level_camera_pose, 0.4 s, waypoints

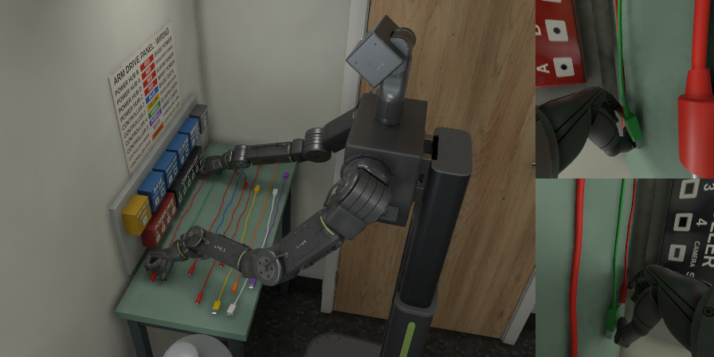R -221 1115 1536, -22 67 71, -96 -1 -29, 32, tips 6 10 91, 13 71 93, 5 37 62, -8 33 56, -18 33 50. L -349 1121 997, -47 68 -56, 77 1 -64, 10, tips 14 -24 90, 15 -55 91, 5 -36 62, -8 -34 55, -18 -33 50. Base. Camera 1975, 0 60 80, 100 0 0
R445779634478567571404499471032t500500500i500500500m500500500r500500500l500500500 L413780499453568444577501436010t500500500i500500500m500500500r500500500l500500500 B500500500

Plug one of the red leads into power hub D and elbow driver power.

R445781634479568570404500471026t508504500i500495499r500500499 L413782500453568444577500436003t501495500i500504500m500500499r500500499l500500499
